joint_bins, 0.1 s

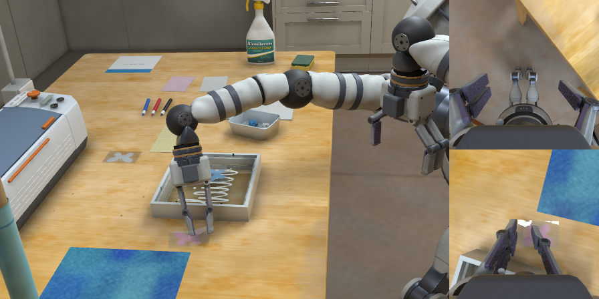R joints 143 23 17 31 3 -78 -76, 627 -292 32, 17 42 -89, 87 -49 -7, 27. L joints 158 11 101 86 125 108 -96, 343 -1 218, 0 0 -100, 0 -100 0, 120. Torso joints 290. Camera 1111 598 773, -47 -74 -48, -82 57 -8

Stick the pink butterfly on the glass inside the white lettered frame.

128 128 128 128 128 128 128 55 128 128 128 128 128 128 128 255 128
